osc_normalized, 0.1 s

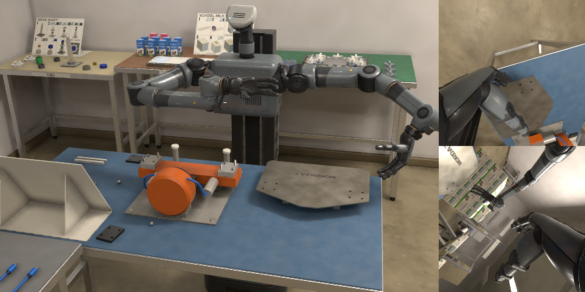R 480 157 397, 70 70 9, -71 71 0, 96, tips 17 -13 122, 29 106 123, 6 107 124, -18 107 121. L 437 580 160, 41 -88 -26, 11 -24 97, 96, tips 17 13 122, 29 -106 123, 6 -107 125, -18 -107 121. Base. Camera 2174 515 990, -87 -27 -41, -28 96 -3

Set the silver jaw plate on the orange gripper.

[-0.128, 0.038, -0.053, -0.110, -0.243, 0.135, -1.00, 0.000, 0.000, 0.000, 0.000, 0.000, 0.000, 0.000, 0.000, 0.000, 0.000, 0.000, 0.000, 0.000, 0.000, 0.000, 0.000, 0.000, 0.000, -1.00, 0.000, 0.000, 0.000, 0.000, 0.000, 0.000, 0.000, 0.000, 0.000, 0.000, 0.000, 0.000, 0.000, 0.000, 0.000]
